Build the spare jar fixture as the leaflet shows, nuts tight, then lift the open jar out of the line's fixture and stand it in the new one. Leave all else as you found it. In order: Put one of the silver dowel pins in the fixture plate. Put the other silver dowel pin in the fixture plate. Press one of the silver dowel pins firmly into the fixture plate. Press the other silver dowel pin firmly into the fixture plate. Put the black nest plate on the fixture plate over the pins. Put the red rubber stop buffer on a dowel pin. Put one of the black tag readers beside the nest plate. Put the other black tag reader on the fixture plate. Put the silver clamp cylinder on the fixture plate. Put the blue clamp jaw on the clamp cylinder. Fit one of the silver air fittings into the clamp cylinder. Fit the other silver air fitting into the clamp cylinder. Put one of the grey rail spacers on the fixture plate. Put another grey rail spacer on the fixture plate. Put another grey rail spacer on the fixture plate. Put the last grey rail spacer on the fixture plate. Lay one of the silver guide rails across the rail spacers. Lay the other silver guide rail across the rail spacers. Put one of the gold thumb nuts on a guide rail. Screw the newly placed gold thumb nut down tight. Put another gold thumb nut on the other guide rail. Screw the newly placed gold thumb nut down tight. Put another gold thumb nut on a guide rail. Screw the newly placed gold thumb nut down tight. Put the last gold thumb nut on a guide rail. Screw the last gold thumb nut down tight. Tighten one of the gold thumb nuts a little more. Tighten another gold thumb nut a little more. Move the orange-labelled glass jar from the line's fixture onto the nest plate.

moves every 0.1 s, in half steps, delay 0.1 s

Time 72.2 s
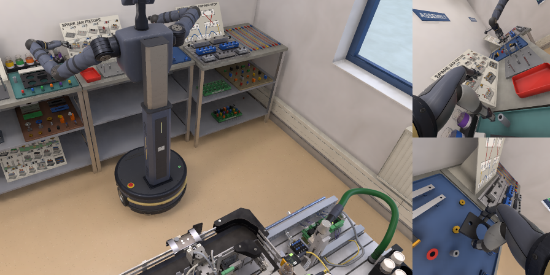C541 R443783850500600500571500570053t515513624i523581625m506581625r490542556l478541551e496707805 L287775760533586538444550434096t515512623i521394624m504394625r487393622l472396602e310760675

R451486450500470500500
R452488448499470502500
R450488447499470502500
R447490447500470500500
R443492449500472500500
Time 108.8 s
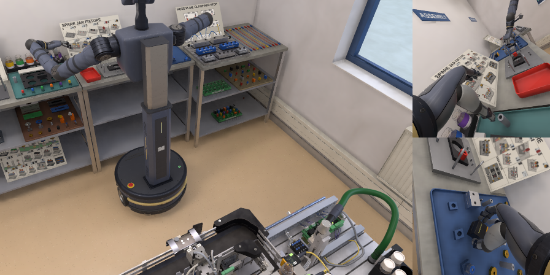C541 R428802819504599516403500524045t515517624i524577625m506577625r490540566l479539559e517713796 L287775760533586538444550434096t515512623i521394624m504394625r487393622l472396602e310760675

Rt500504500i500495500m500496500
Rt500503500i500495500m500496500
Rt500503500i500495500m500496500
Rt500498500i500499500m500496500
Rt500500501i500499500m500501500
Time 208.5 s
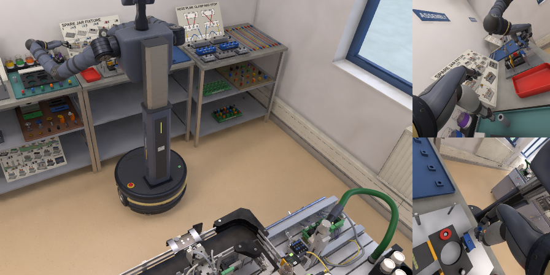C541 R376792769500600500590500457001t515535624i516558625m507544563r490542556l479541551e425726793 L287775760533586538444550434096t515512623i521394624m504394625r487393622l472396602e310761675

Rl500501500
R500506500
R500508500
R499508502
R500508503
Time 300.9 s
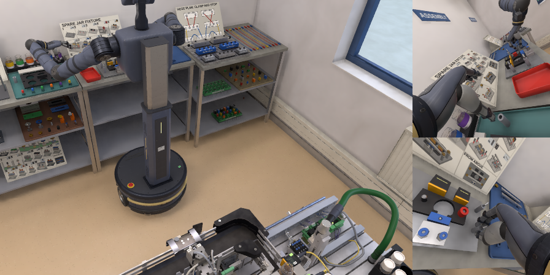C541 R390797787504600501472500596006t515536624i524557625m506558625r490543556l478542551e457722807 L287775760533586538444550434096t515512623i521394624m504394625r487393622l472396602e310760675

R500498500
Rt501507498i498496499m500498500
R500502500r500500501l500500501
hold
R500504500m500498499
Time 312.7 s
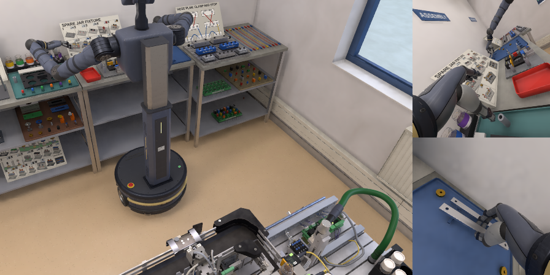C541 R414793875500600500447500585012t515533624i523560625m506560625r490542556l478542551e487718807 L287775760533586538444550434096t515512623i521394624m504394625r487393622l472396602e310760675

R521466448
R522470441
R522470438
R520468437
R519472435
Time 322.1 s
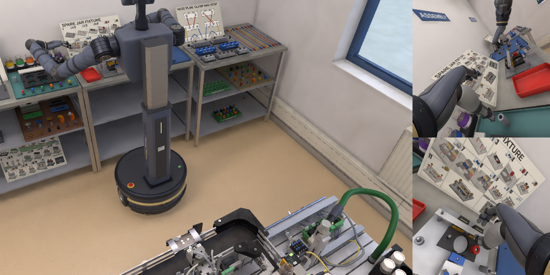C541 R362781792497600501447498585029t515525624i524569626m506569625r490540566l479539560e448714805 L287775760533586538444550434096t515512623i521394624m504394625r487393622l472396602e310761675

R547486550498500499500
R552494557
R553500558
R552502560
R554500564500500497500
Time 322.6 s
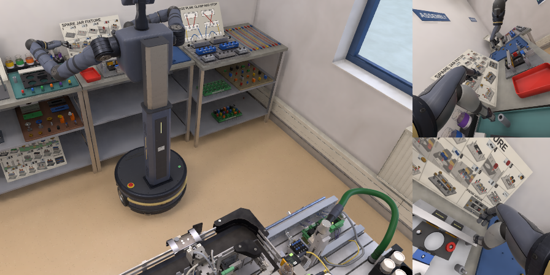C541 R376780807498600500447499585029t515525624i524569626m506569625r490540566l479540560e466712809 L287775760533586538444550434096t515512623i521394624m504394625r487393622l472396602e310761675

R555498565
R555498562
R555496560
R553498561e556490494
R551502561
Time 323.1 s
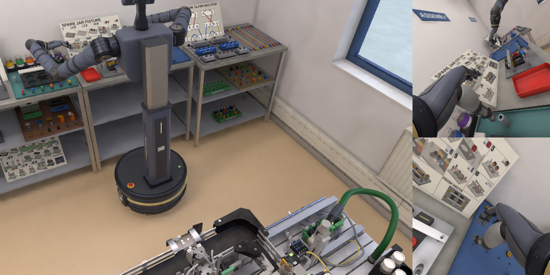C541 R391779824499600500447500585029t515525624i524569626m506569625r490540566l479540560e484710808 L287775760533586538444550434096t515512623i521394624m504394625r487393622l472396602e310761675

R541504564
R530506571
R523508573
R521508573
R517510575
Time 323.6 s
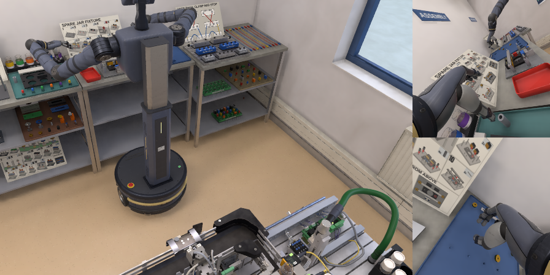C541 R400781844499600500447500585029t515525624i524569626m506569625r490540566l479540560e490711807 L287775760533586538444550434096t515512623i521394624m504394625r487393622l472396602e310760675

R514510578
R513510580500500500500
R512510581
R510512580
R510512580
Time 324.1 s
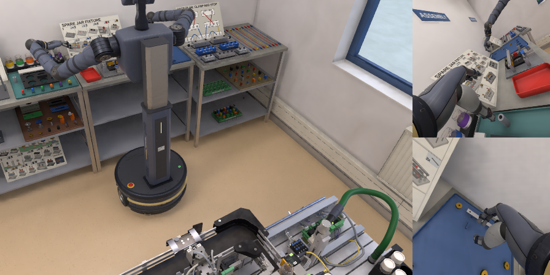C541 R404784866500600499447501585029t515525624i524569626m506569625r490540566l479540560e485714808 L287775760533586538444550434096t515512623i521394624m504394625r487393622l472396602e310760675

R512512581
R513516580
R508528573
R504540562
R503548538
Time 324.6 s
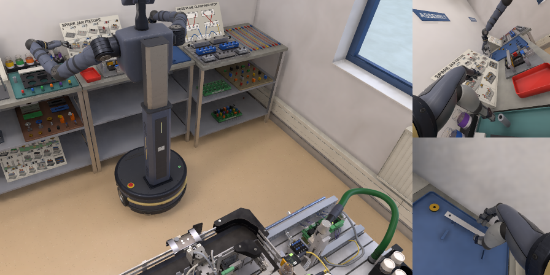C541 R406791887499600499447501584029t515525624i524569626m506569625r490540566l479540560e470723808 L287775760532586538444550434096t515512623i521394624m504394625r487393622l472396602e310760675

R502548517501502498500
R501538506
R500528500
R500516497
hold
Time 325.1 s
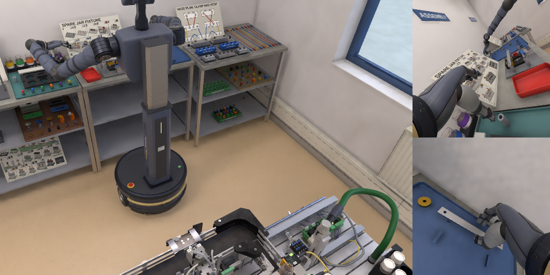C541 R406800889500600499447501585029t515525624i524569626m506569625r490540566l479540560e464729807 L287775760533586538444550434096t515512623i521394624m504394625r487393622l472396602e310760675

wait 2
R500500500
R501504498
R501508498
R503512500
R501514498500498500500
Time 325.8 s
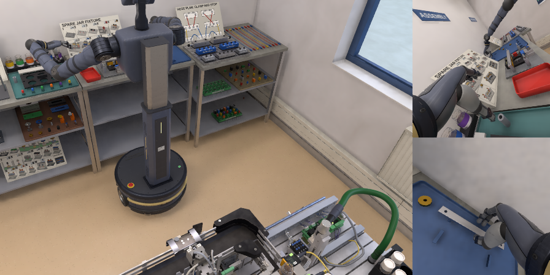C541 R406801889500600499447500585029t515525624i524569626m506569625r490540566l479540560e464730807 L287775760533586538444550434096t515512623i521394624m504394625r487393622l472396602e310760675

R501514498
R501512498
R501508498
R498506499
hold
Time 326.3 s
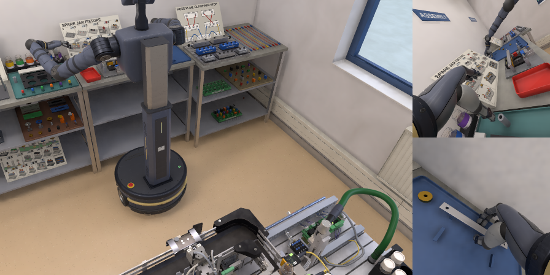C541 R407805888500600499447501585029t515525624i524569626m506569625r490540566l479540560e463732806 L287775760533586538444550434096t515512623i521394624m504394625r487393622l472396602e310760675

R498502499
hold
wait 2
Rt500504500i500495500m500495500
hold
Rt500504500i500494500m500495500
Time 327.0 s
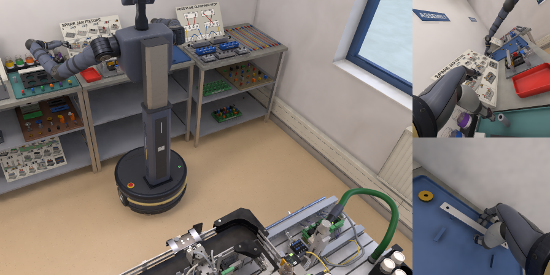C541 R407805888500600499447501584023t515527624i524565626m506566625r490540566l479540560e463732806 L287775760533586538444550434096t515512623i521394624m504394625r487393622l472396602e310760675

Rt500504500i500494500m500495500
Ri500494500m500495500
Rt500503500i500494500m500495500
Rt500499500i500499499m500494499
Rt501509498i499495498m500496498r500500499l500500499
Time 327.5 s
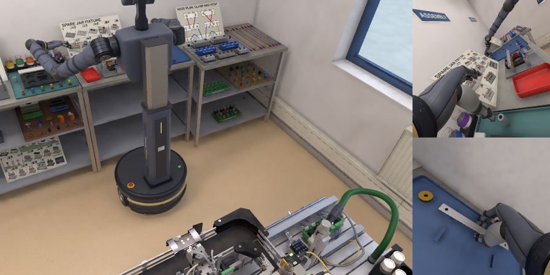C541 R407805888500600499447500585015t515529625i524560626m506560626r490540566l479540560e463732806 L287775760533586538444550434096t515512623i521394624m504394625r487393622l472396602e310760675

Rt502519494i498491496m500493496r500500497l500500497
Rt503527490i498488496m499491495l501500497
Rm499490495r500500497
Ri498487496m499489495r500500497l501501498
Ri498487495l500500498
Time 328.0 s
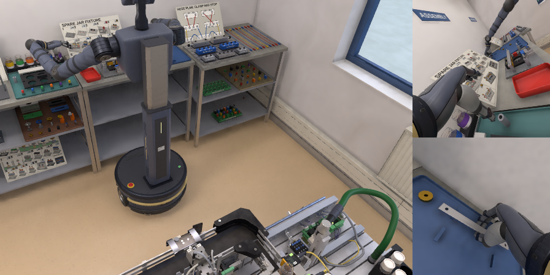C541 R407805888500600499447501585012t515532624i524559625m506559625r490540562l479540556e463732806 L287775760533586538444550434096t515512623i521394624m504394625r487393622l472396602e310760675

Rr500500497l500500498
Rr500501497l500500498
hold
Rr500501497l500501498
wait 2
R500484500r500501499l500501498
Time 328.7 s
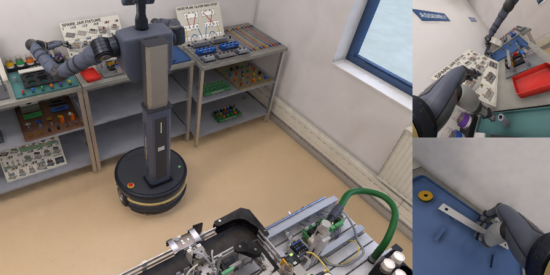C541 R407805888500600499447501585012t515532624i524559625m506559625r490541557l478541552e463732806 L287775760533586538444550434096t515512623i521394624m504394625r487393622l472396602e310760675

R500468500
R501450496
R506440487r500501499
R514442470
R522456454
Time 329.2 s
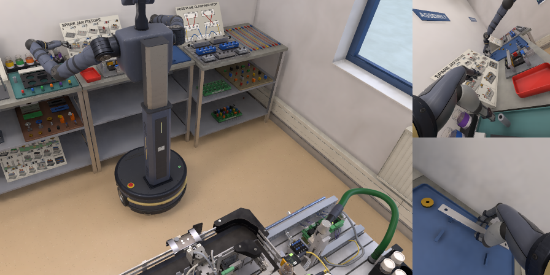C541 R407794886500600500447500585012t515532624i524559625m506559625r490542556l478542551e474723808 L287775760533586538444550434096t515512623i521394624m504394625r487393622l472396602e310760675

R526468442
R526476433
R528480430500500500500
R531480430
R531480433
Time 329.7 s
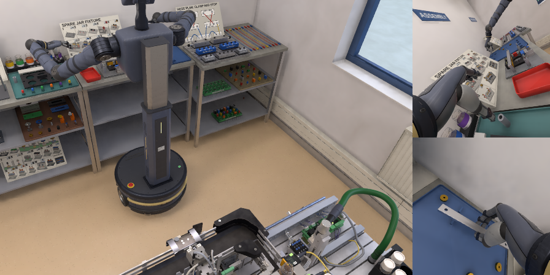C541 R414786869500600501447499585012t515532624i524559625m506559625r490542556l478542551e495715806 L287775760533586538444550434096t515512623i521394624m504394625r487393622l472396602e310760675

R530480434
R528480433
R526480433
R520484434
R514490434
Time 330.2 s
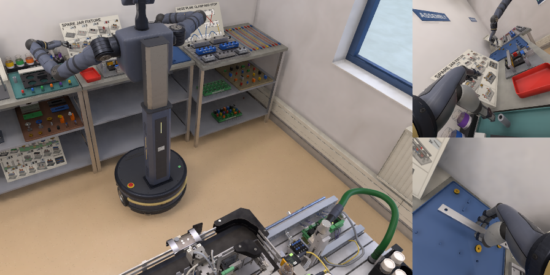C541 R422781850500600501447499585012t515532624i524559625m506559625r490542556l478542551e509713800 L287775760533586538444550434096t515512623i521394624m504394625r487393622l472396602e310760675

R504494431
R494496428
R487496427
R485496429
R487496427
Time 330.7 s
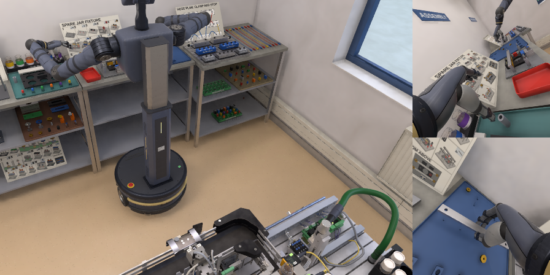C541 R421779831500600500447499585012t515532624i524559625m506559625r490542556l478542551e513713798 L287775760533586538444550434096t515512623i521394624m504394625r487393622l472396602e310760675

R487494427
R485494426
R483496425
R477496430
R469496436
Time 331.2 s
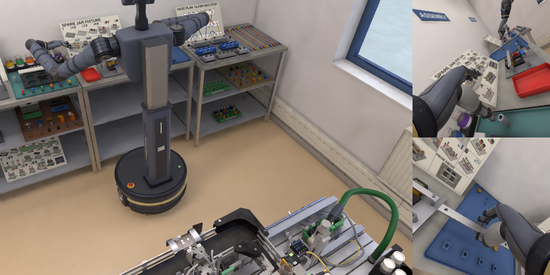C541 R417778811500600500447500585012t515532624i524559625m506559625r490542556l478542551e509714800 L287775760533586538444550434096t515512623i521394624m504394625r487393622l472396602e310760675

R456500444e436498528
R445502450
R438500455
R436498459
R436498459
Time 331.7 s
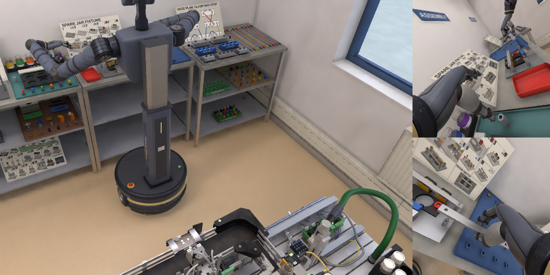C541 R403778796500600500447500585012t515532624i524559625m506559625r490542556l478542551e488715807 L287775760533586538444550434096t515512623i521394624m504394625r487393622l472396602e310761675

R439498458
R440498457
R441498455
R440500457
R437502460
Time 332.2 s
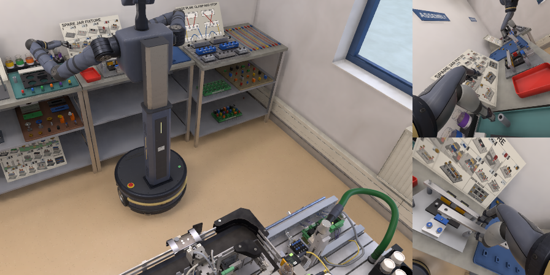C541 R386778784500600500447500585012t515532624i524559625m506559625r490542556l478542551e463717808 L287775760533586538444550434096t515512623i521394624m504394625r487393622l472396602e310761675

R437506460
R440508462
R454518474
R470528483
R483528492
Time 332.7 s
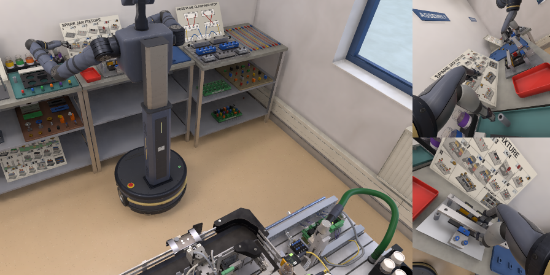C541 R371782775500600500447500585012t515532624i524559625m506559625r490542556l478542551e446721804 L287775760533586538444550434096t515512623i521394624m504394625r487393622l472396602e310761675

R491520495
R497510497
R500502497
hold
hold
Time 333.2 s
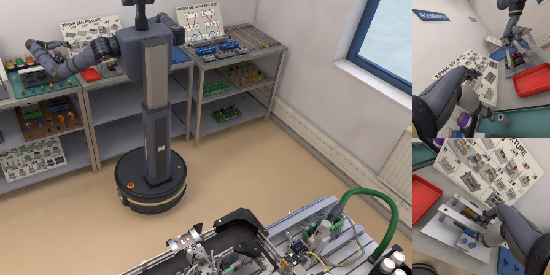C541 R369785774500600500447500585012t515532624i524559625m506559625r490542556l478542551e444722803 L287775760533586538444550434096t515512623i521394624m504394625r487393622l472396602e310761675

R500500500502502501500
hold
R500502500500502503500
R499502502502504504500
R502504501502504504500
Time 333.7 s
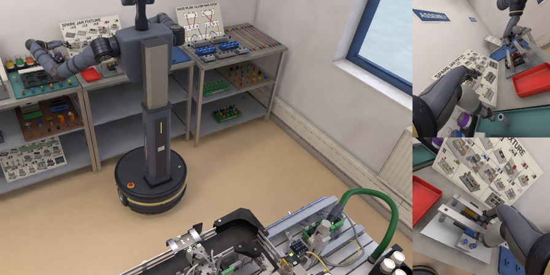C541 R368786774498600501449498586012t515532624i524559625m506559625r490542556l478542551e444723803 L287775760533586538444550434096t515512623i521394624m504394625r487393622l472396602e310761675

hold
R500502500502502501500
R498502499
R501504498
R503504500
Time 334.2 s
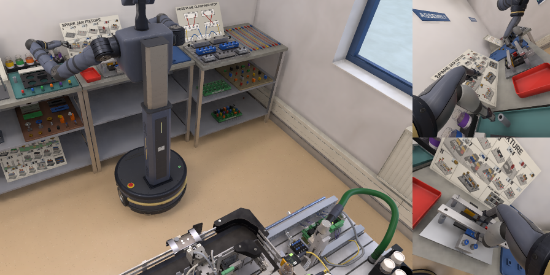C541 R368787774497600502450497586012t515532624i524559625m506559625r490542556l478542551e444724803 L287775760533586538444550434096t515512623i521394624m504394625r487393622l472396602e310761675

R503504500
R500504500
R500504500
R500504500
R500504500
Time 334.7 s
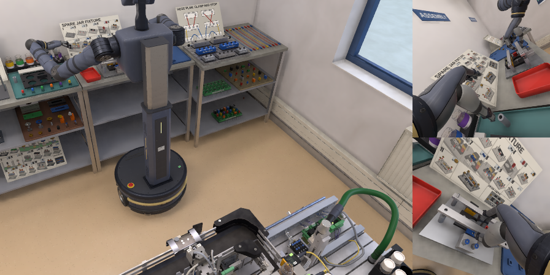C541 R368788774497600502450497586012t515532624i524559625m506559625r490542556l478542551e444725803 L287775760533586538444550434096t515512623i521394624m504394625r487393622l472396602e310761675

hold
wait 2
R500500500
R500504500
R501506498
R500506500
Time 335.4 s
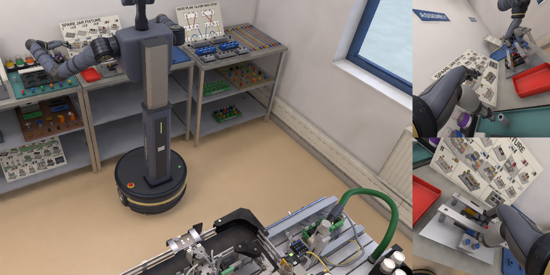C541 R368789774497600502450497586012t515532624i524559625m506559625r490542556l478542551e444726803 L287775760533586538444550434096t515512623i521394624m504394625r487393622l472396602e310761675

R500506500
R500506500
R500508500
R500508500
R500510500
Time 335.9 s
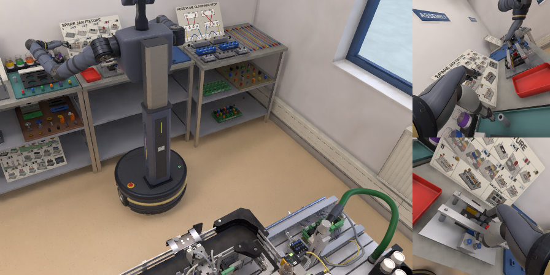C541 R368791774497600502450496586012t515532624i524559625m506559625r490542556l478542551e443726803 L287775760533586538444550434096t515512623i521394624m504394625r487393622l472396602e310761675

R500500500t504524491i497487495
hold
hold
hold
hold
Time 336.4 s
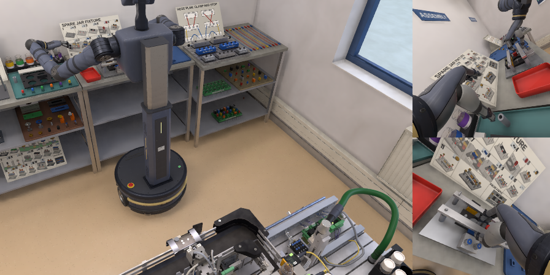C541 R368791774497600502450497586012t515532624i524559625m506559625r490542556l478542551e443726803 L287775760533586538444550434096t515512623i521394624m504394625r487393622l472396602e310761675

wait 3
R502502501
hold
R500504500
R500506500
R500508500
R501510498
R499500502
R500500500
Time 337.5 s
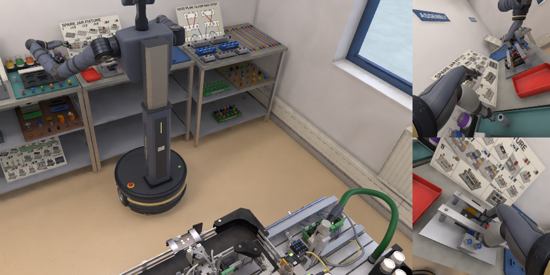C541 R368791774496600502450496586012t515532624i524559625m506559625r490542556l478542551e443726803 L287775760533586538444550434096t515512623i521394624m504394625r487393622l472396602e310761675

hold
hold
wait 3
R503498500
hold
R502498501
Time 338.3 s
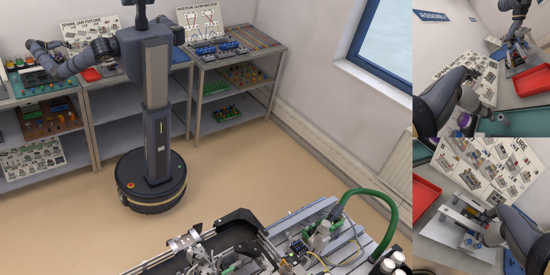C541 R368791774497600502450497586012t515532624i524559625m506559625r490542556l478542551e444726803 L287775760533586538444550434096t515512623i521394624m504394625r487393622l472396602e310761675

hold
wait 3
R500498500500498500500
R500502500
R502504501
R502504501
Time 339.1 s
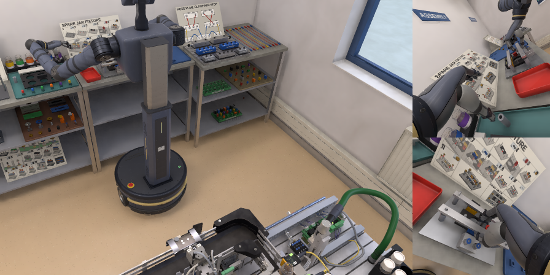C541 R368791775497600502449497586012t515532624i524559625m506559625r490542556l478542551e444726803 L287775760533586538444550434096t515512623i521394624m504394625r487393622l472396602e310761675

R502504501
R502506501
R502506501
R502504501
R502506501
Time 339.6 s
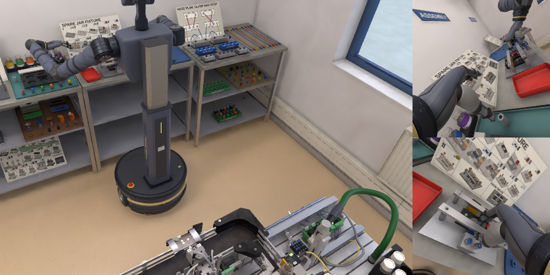C541 R368792775497600502449496586012t516532624i524559625m506559625r490542556l478542551e444727803 L287775760533586538444550434096t515512623i521394624m504394625r487393622l472396602e310761675

R502508501
R500510500
R500500500500500500500
hold
hold
hold
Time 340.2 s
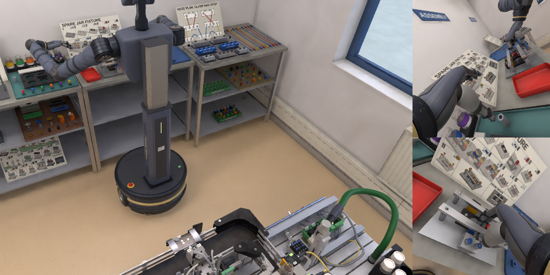C541 R368792775496600502449496586012t515532624i524559625m506559625r490542556l478542551e444727803 L287775760533586538444550434096t515512623i521394624m504394625r487393622l472396602e310761675

hold
hold
hold
R500500500
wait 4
R500500497500498500500
hold
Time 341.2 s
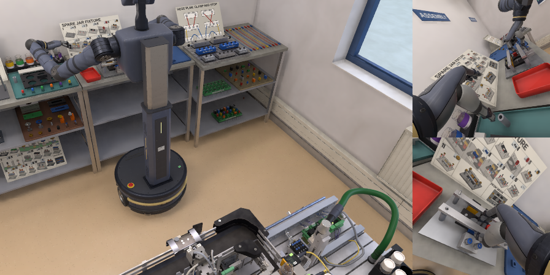C541 R368792775496600502449496586012t515532624i524559625m506559625r490542556l478542551e444727803 L287775760533586538444550434096t515512623i521394624m504394625r487393622l472396602e310761675

R500500500
R500502500
hold
R501502498
R501504498
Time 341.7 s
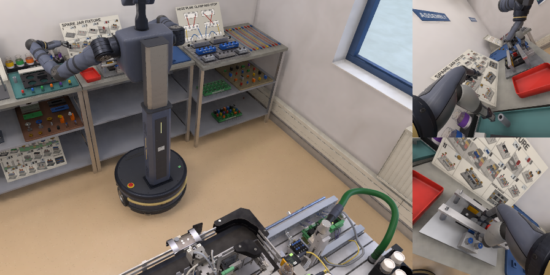C541 R368793774496600502448496585012t515532624i524559625m506559625r490542556l478542551e444727803 L287775760533586538444550434096t515512623i521394624m504394625r487393622l472396602e310761675

R500504500t502525491
R500504500
R501506498
R501506498
hold
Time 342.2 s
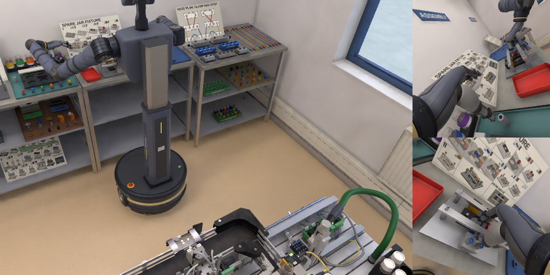C541 R368794774496600502448496585012t515532624i524559625m506559625r490542556l478542551e444727803 L287775760533586538444550434096t515512623i521394624m504394625r487393622l472396602e310761675

hold
R500504500
R500502500t502519493i498490497m500492496
Rt501507498i499497499m500497499
R500502500t500499500i500501500m500501500
Rt500498500i500502500m500502500
Rt500497500i500503500m500503500
Rt500496500i500504500m500504500
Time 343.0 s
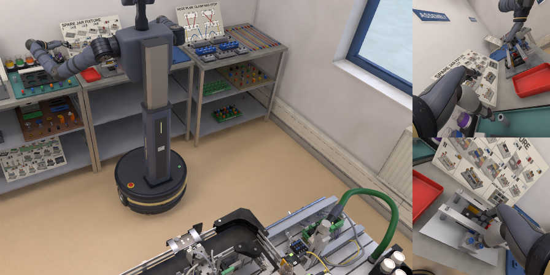C541 R368794774496600502448496585017t515529624i523561626m507562625r490542556l478542551e444727803 L287775760533586538444550434096t515512623i521394624m504394625r487393622l472396602e310761675

Rt500495500i500506500m500506500r500500503l500499504
Rt500498500r500499504l500499503
Rr500498507l501498506
Rr500499504l500499503
R500498500r500500504
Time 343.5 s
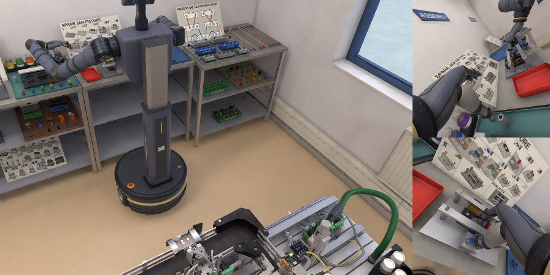C541 R368794774496600502448496585026t515526624i523567626m507568625r490541562l479540556e444727802 L287775760533586538444550434096t515512623i521394624m504394625r487393622l472396602e310761675

R500494500r500500502l500500502
R501488498r500500502
R501486498r500500502
R500484500r500500502l500500502
R500472500
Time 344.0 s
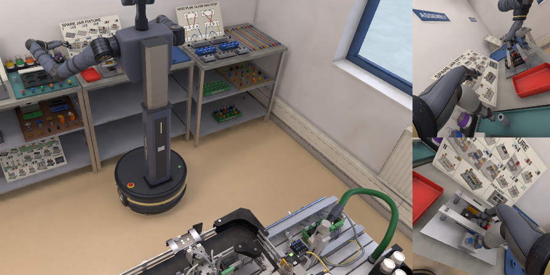C541 R368791774496600502448496585026t515526624i523567626m507568625r490541565l478540558e444726803 L287775760533586538444550434096t515512623i521394624m504394625r487393622l472396602e310761675

R500458500r500499501
R500450500l501499501
R500452500
R501472498
hold
